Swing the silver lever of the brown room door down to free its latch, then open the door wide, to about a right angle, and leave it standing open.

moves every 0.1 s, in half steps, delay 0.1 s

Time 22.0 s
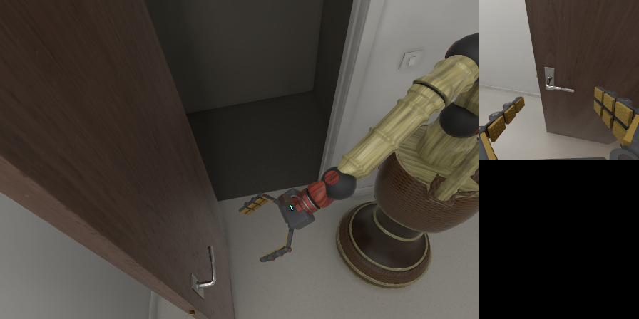C552 R487689324419554477467491594132e624607392

hold
hold
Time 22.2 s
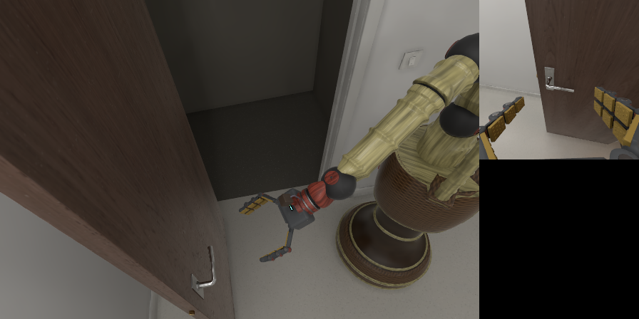C552 R487689324419554477467491594132e624607392

done
